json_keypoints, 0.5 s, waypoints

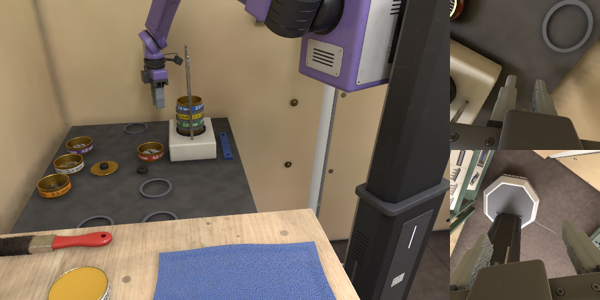R 290 -79 1126, 0 0 -100, 34 -94 0, 94. L 568 383 888, -1 1 -100, 100 -1 -1, 24. Base. Camera -528 729 1339, 76 -42 -49, -48 -88 -1
{"right": {"points": [290.5, -79.7, 1246.3, 271.1, -25.8, 1126.5, 309.8, -133.0, 1126.2]}, "left": {"points": [569.0, 381.5, 1008.3, 590.2, 383.0, 888.2, 545.9, 383.6, 888.5]}, "base": [0.0, 0.0, 0.000]}

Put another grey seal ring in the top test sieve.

{"right": {"points": [290.5, -80.2, 1246.3, 271.0, -26.4, 1126.4, 309.7, -133.6, 1126.2]}, "left": {"points": [589.4, 452.2, 951.9, 611.6, 455.7, 832.0, 567.7, 449.0, 831.9]}}
